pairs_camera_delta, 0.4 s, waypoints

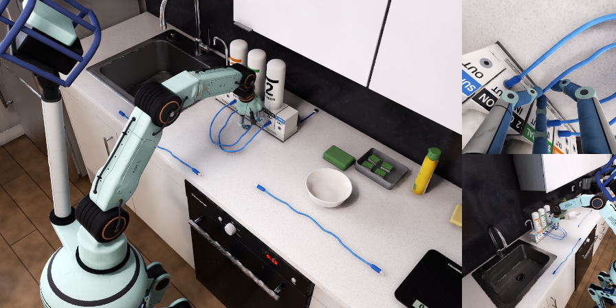R 88 -120 1691, 21 53 82, -92 -18 36, 16, tips 0 -2 144, 23 17 147, -12 13 149. Base. Camera 2080, 0 -71 -71

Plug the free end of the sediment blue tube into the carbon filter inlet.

position x=-1 y=+0 z=+1 rotation rx=-0.1 ry=-0.2 rz=+0.0 grip=-4 thumb thumb_x=+0 thumb_y=-13 thumb_z=+1 index index_x=-1 index_y=-4 index_z=-1 middle middle_x=-10 middle_y=-5 middle_z=-1 | base forward=+0 left=+0 turn_left=+0.0
